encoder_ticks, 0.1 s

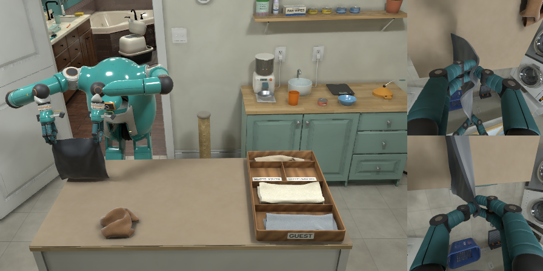R joints 79 62 -41 106 81 -96 55, 524 -197 1039, 29 12 -95, 96 1 29, 0, tips 0 -4 142, 12 7 144, -12 7 144. L joints 107 43 -72 96 -94 82 77, 521 6 1040, 29 -12 -95, 96 3 29, 0, tips 0 5 142, 12 -7 144, -12 -8 145. Torso joints 464. Base. Camera 2010 551 1878, -87 -3 -48, -2 100 -3
2951,2757,1584,3250,2965,957,2679,0,0,-4,142,12,7,144,-12,7,144,3270,2536,1229,3135,978,2986,2929,0,0,5,142,12,-7,144,-12,-8,145,464,0,0,2048

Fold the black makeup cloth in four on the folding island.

2948,2746,1579,3225,2944,975,2659,0,0,11,133,12,-5,138,-12,-6,138,3265,2528,1222,3108,962,2974,2903,0,0,-10,133,12,7,138,-12,7,138,464,0,0,2048
